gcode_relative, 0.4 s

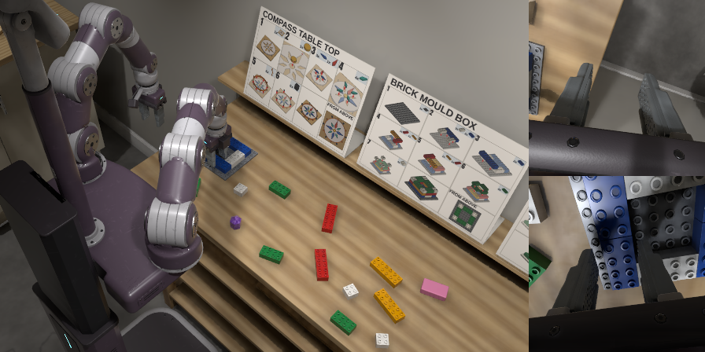R 474 115 41, 0 0 -100, 100 4 0, 42. L 394 322 131, 0 -1 -100, -19 98 -1, 48. Base. Camera -405 -883 1448, 49 44 -75, 69 -73 2

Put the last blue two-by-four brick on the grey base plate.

T1 G91 G1 X0.1 Y0.7 Z3.4
